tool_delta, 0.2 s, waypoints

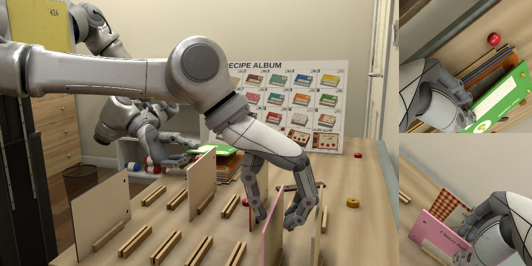R 101 245 479, 0 100 1, 96 0 -29, 24, tips 15 31 134, 25 71 135, 7 71 135, -12 71 131. L -26 281 904, 93 -3 -36, -3 -100 1, 0, tips 17 -42 134, 25 -57 136, 7 -55 134, -12 -52 132. Base. Camera 1198, -1 25 97, 100 4 0

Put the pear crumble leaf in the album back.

R499500500500500499500t500500500i500500500m500500500 L501500500500500494500t498485494i498510496m500503499r500502499 B500500500
